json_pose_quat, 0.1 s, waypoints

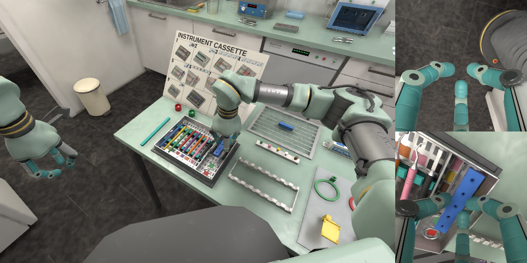R 470 -190 46, -5 -5 -100, -72 -69 7, 18, tips 0 -23 147, 12 9 145, -10 9 145. L 419 291 144, 0 -1 -100, -4 -100 1, 20, tips 0 18 146, 16 -9 147, -15 -9 147. Base. Head -11 49. Camera 103 -15 567, 64 -13 -75, -20 -98 0
{"right": {"position": [0.470, -0.190, 0.046], "rotation": [0.032, 0.920, -0.390, -0.011], "gripper": 0.018, "thumb": [0.000, -0.023, 0.147], "index": [0.012, 0.009, 0.145], "middle": [-0.010, 0.009, 0.145]}, "left": {"position": [0.419, 0.291, 0.144], "rotation": [0.003, 1.000, -0.022, 0.001], "gripper": 0.020, "thumb": [0.000, 0.018, 0.146], "index": [0.016, -0.009, 0.147], "middle": [-0.015, -0.009, 0.147]}, "base": [0.000, 0.000, 0.000], "head": [-0.199, 0.848]}

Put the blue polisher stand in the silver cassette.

{"right": {"position": [0.469, -0.190, 0.043], "rotation": [0.030, 0.920, -0.391, -0.010], "gripper": 0.004, "thumb": [0.000, -0.014, 0.144], "index": [0.009, 0.005, 0.143], "middle": [-0.008, 0.003, 0.143]}, "left": {"position": [0.418, 0.290, 0.144], "rotation": [0.000, 1.000, -0.023, 0.002], "thumb": [0.000, 0.019, 0.147], "index": [0.015, -0.009, 0.146]}, "head": [-0.208, 0.845]}
